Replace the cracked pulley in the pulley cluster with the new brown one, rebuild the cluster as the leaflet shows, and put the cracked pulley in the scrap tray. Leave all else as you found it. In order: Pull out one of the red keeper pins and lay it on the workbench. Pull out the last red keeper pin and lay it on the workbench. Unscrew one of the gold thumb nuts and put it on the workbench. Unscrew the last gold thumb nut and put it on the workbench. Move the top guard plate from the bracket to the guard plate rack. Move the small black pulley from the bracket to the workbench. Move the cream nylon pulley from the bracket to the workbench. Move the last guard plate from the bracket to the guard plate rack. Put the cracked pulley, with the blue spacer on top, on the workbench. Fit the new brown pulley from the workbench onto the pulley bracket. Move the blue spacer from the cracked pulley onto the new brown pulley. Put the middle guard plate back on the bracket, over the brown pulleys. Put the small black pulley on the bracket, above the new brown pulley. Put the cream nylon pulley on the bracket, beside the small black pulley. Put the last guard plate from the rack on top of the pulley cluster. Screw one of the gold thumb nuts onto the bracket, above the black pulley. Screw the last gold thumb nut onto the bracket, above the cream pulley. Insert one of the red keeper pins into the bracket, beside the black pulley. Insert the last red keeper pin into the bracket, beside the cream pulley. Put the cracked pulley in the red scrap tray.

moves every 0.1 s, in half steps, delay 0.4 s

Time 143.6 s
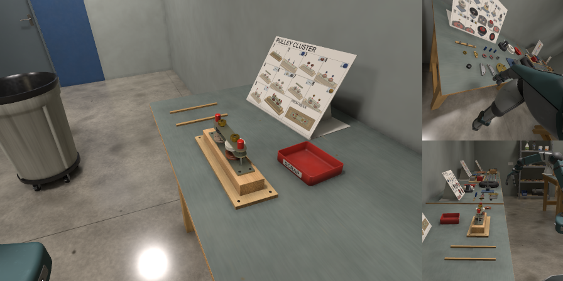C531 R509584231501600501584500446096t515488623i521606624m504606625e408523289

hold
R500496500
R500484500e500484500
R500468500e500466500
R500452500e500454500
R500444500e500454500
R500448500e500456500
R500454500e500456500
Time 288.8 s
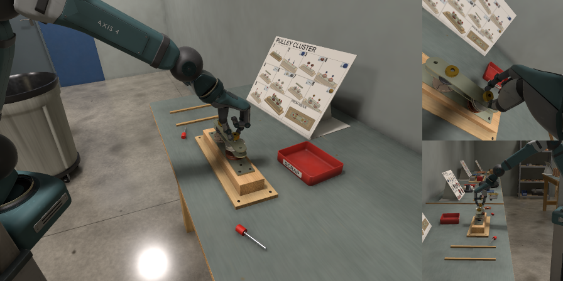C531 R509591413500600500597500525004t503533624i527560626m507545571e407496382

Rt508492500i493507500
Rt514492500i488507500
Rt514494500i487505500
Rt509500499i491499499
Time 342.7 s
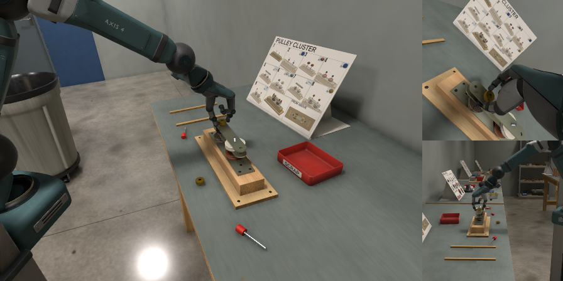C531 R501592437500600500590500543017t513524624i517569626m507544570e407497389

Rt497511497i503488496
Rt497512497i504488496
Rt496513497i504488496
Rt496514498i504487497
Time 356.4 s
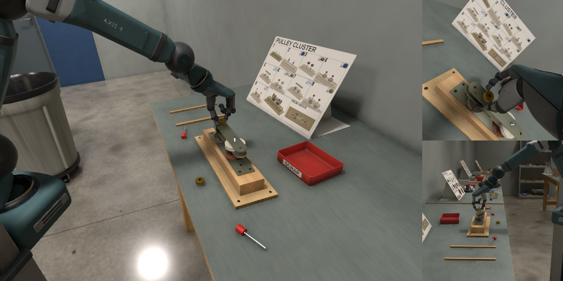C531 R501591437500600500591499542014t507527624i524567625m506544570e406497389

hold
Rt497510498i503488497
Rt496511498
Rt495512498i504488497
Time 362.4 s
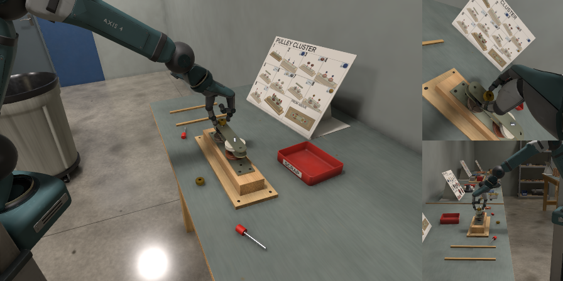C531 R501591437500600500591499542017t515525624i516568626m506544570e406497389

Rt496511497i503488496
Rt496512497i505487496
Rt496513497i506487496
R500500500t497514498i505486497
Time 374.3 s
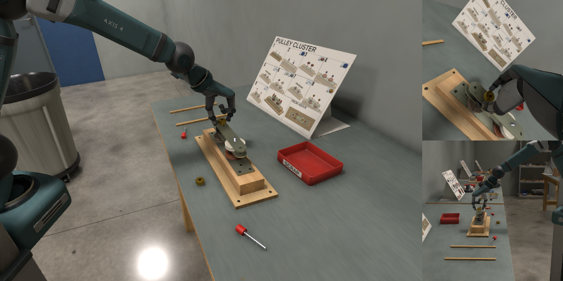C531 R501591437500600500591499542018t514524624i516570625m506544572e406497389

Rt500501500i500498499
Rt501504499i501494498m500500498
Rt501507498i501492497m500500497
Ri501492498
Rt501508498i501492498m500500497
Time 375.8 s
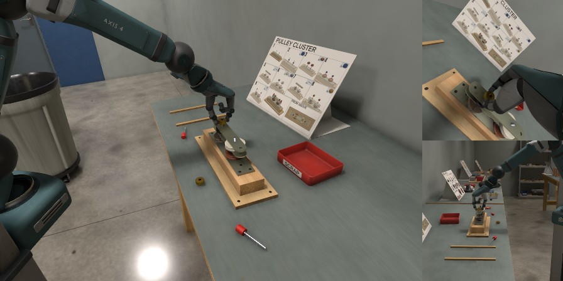C531 R501591437500600500591499542010t515529624i515565625m507544566e406497389

Rm500501499
R500500500
hold
hold
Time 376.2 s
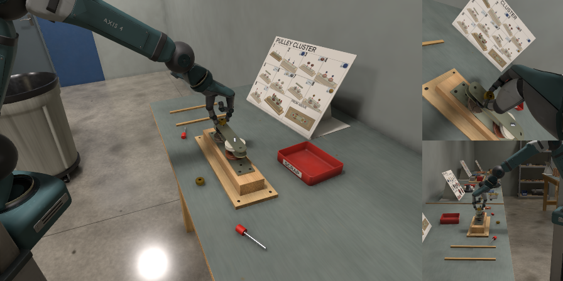C531 R501591437500600500591500542010t515529624i516564625m507544564e406497389

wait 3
Ri501490497
Rt500502499i500498499m500500501
Rt500495500i500505500m500500502
Rm500500503
Rt501497500i500503500m500500503
Ri499501500m500500503
Rt502499500
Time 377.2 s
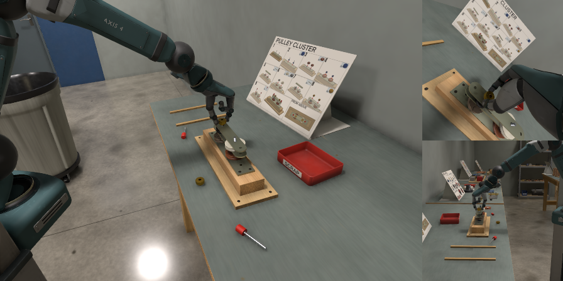C531 R501591437500600501591499542011t515528624i516564625m507545563e406497389

Rt501501500i499498500
Rt501506499i500494499m500500501
Rt500512498i501488498
Rt500514498i502487498m500500501
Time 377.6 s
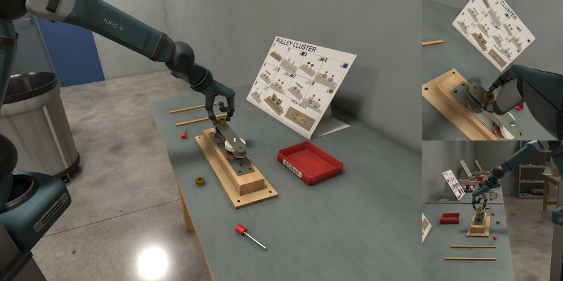C531 R501591437500600501591499542017t516524624i516568625m507545567e406497389

Rt497511498i502488498m500500501
Ri503488497
Rt496511497i503488496m500500501
Rt495512497i504488496
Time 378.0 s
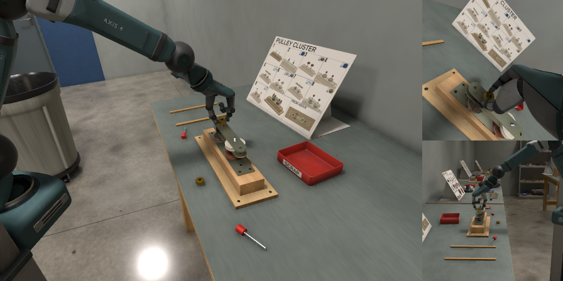C531 R501591437500600501591499542011t517529624i515565625m507545568e406497389

Rt495513497i505488496
Rt495514498i504487497
Rt497515498i503487497
Rt498515498i501487497
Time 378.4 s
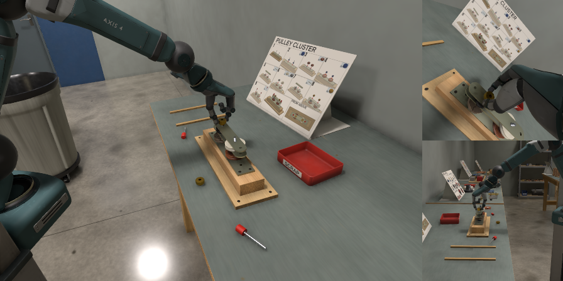C531 R501591438500600501591499542010t514529624i518563626m507545569e406497389

Rt501515498i500487497
Rt496503500i504499500
Rt495500500i505502500
Rt496498500i503504500
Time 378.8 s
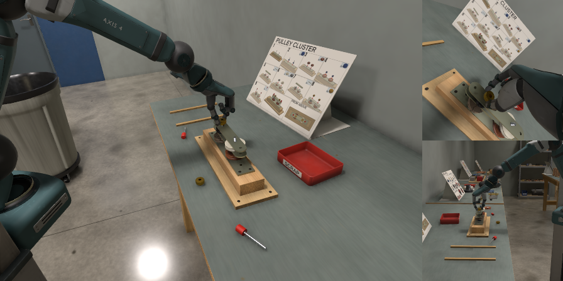C531 R501591437500600501591499542006t506531625i526560626m507545569e406497389

Rt502495500i498506500
Rt510492500i491508500
Rt516492499i486508500
Rt514496499i486504500
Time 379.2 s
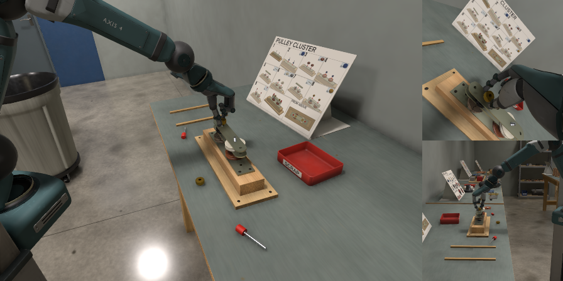C531 R501591437500600500591500542004t499533625i531559626m507545569e406497389

Rt509502499i492498499
Rt504509498i498491498m500500501
Rt501513498i501487498
Rt498511498i502487498
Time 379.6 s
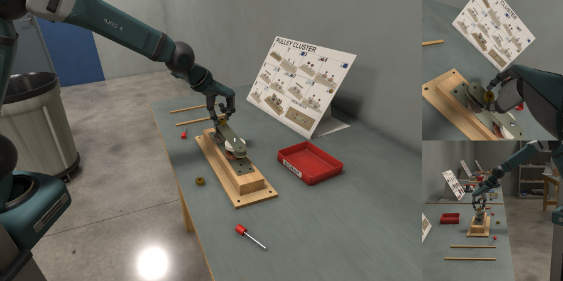C531 R501591437500600501591499542016t511526625i521568626m507545569e406497389

hold
Rt497511498i503488497
Rt496512497i504488496
Rt495513497i505488496
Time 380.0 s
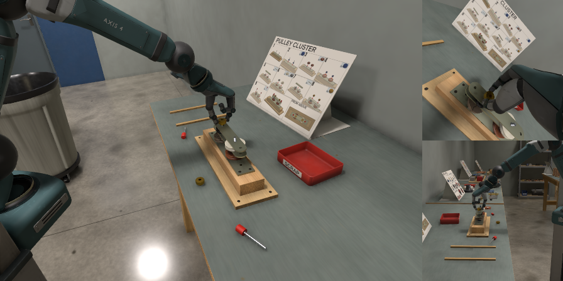C531 R501591437500600501591499542011t517529624i515564626m507544570e406497389

Rt495514497i504487496
Rt496515498i503487497
Rt498515498i502487497
Rt500515498i500487497
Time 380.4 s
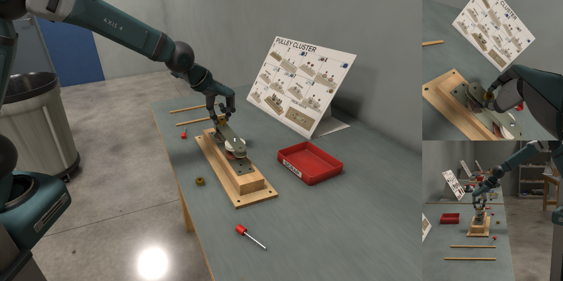C531 R501591438500600501591499542010t513529624i519563626m507545570e406497389

Rt496504500i503498500
Rt495501500i504501500
Rt496499500i505503500
Rt500497500i501505500
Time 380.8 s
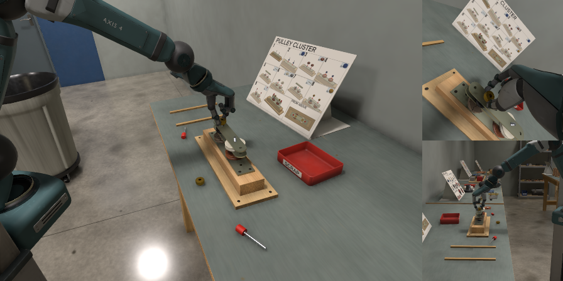C531 R501591437500600501591499542004t504532625i527559626m507545570e406497389

Rt507493500i494508500
Rt514492500i487508500
Rt516493500i485506500
Rt511499499i489500499
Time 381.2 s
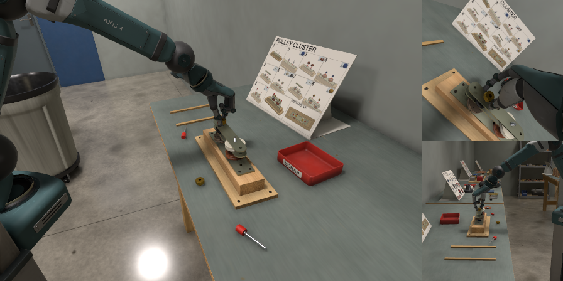C531 R501591437500600500591499542004t499533625i532560626m507545570e406497389

Rt506506498i496493498
Rt502512498i500487498
Rt501512498i502487498
Rt498511498
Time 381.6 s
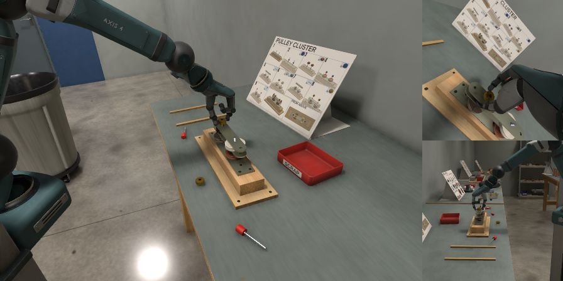C531 R501591437500600501591499542017t514525625i518569626m507545570e406497389

Rt497511497i503489497
Rt496511497i504488496
Rt495512497i504488496
Rt495513497i504487496
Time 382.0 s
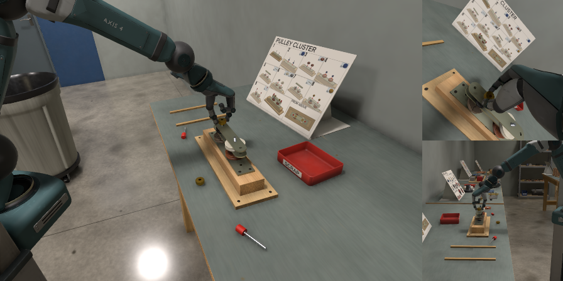C531 R501591438500600501591499542010t517529624i516564626m507545570e406497389

Rt496514498i504487497
Rt497515498i503487497
Rt499516498i501487497
Ri499488497
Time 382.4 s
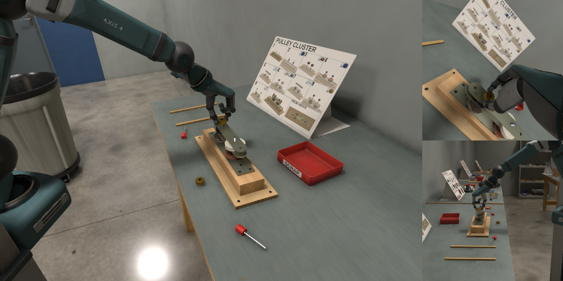C531 R501591438500600501591499542010t512529624i520563625m507545570e406497389

Rt496502500i504500500
Rt496499500i505503500
Rt498497500i503505500
Rt504494500i497507500
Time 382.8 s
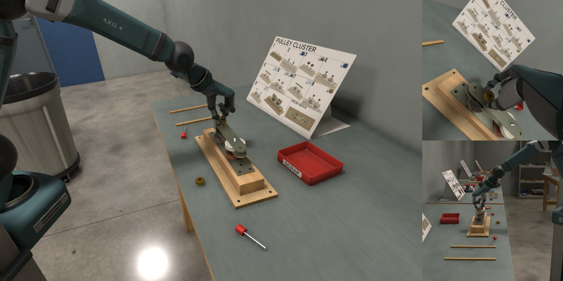C531 R501591437500600501591499542002t502534624i528558626m507545570e406497389

Rt511492500i489508500
Rt516492500i485507500
Rt513496499i487503500
Rt507503499i493496499
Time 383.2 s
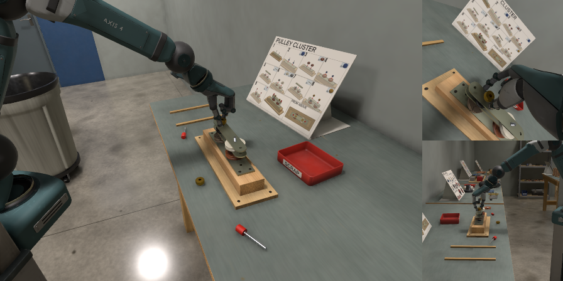C531 R501591437500600500591499542005t499532624i532561625m507545570e406497389

Rt503510498i499489498
Rt501513498i501486498
Rt498511498i502488498
Ri503489497
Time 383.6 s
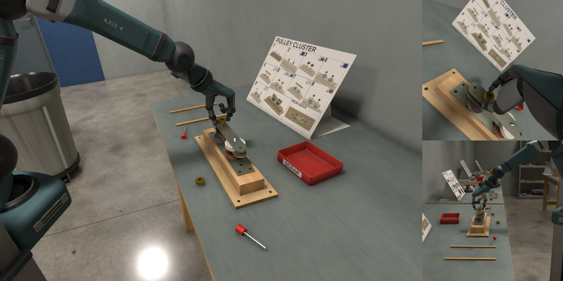C531 R501591437500600501591499542016t515525624i516568626m507545570e406497389

Rt497511497i504488496
Rt497512497i504488496
Rt497513498i504488497
Rt498514498i504488497
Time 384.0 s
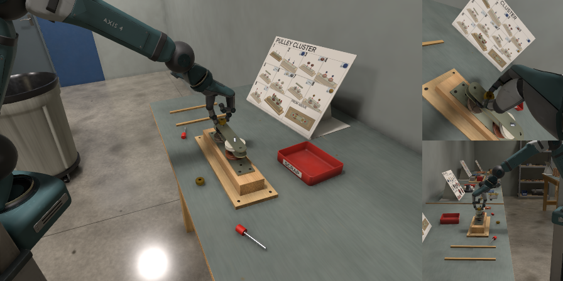C531 R501591437500600501591499542011t515529624i516564626m507545570e406497389

Rt499515498i504487497
Rt500515498i502487497
Rt502515498i500487497
Rt498503500i503499500
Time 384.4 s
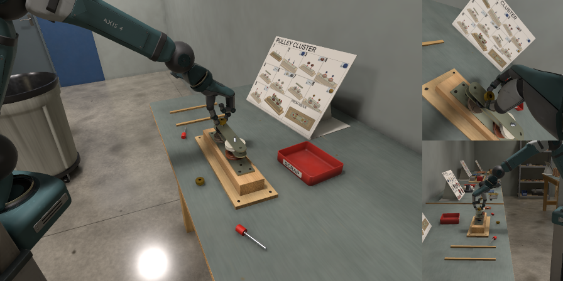C531 R501591438500600501591499542009t508530624i521562626m507545570e406497389

Rt496499500i504503500
Rt497498500i504504500
Rt501495500i500506500
Rt509492500i493508500
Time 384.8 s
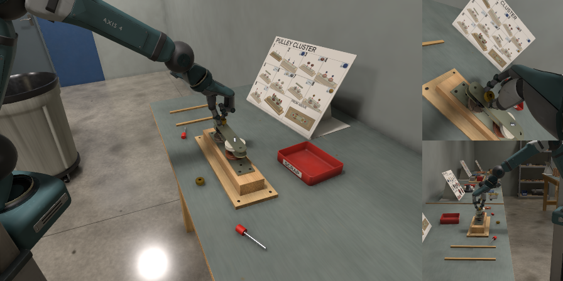C531 R501591437500600500591499542001t501535624i529556625m507545570e406497389

Rt515492500i486508500
Rt515494500i485506500
Rt510500500i491499500
Rt505507499i497492499
